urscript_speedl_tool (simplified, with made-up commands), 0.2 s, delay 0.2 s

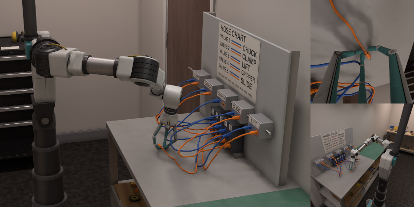R 47 1007 2167, -12 96 25, -80 -24 54, 14, tips 0 -6 200, 23 14 200, -6 4 200. Base. Camera 1025, 0 34 94, 100 -1 0

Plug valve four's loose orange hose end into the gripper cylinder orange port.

speedl(in_tool([-0.001, -0.001, 0.002, 0.00, 0.00, 0.00]), a=5)
rq_move(233)
set_thumb([0.000, -0.020, 0.003])
set_index([0.000, 0.000, 0.000])
set_middle([0.000, 0.000, 0.000])
set_base([0.000, 0.000, 0.00])
